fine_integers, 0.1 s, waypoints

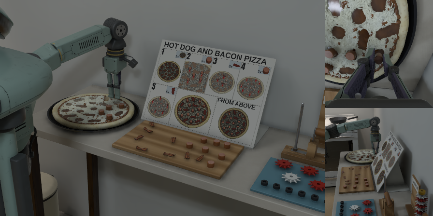R 854 65 61, -1 0 -100, 100 9 -1, 16. Camera -501 -775 711, 82 39 -41, 44 -90 3
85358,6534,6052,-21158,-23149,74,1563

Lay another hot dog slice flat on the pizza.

85370,6461,6069,-21164,-23165,20,1411
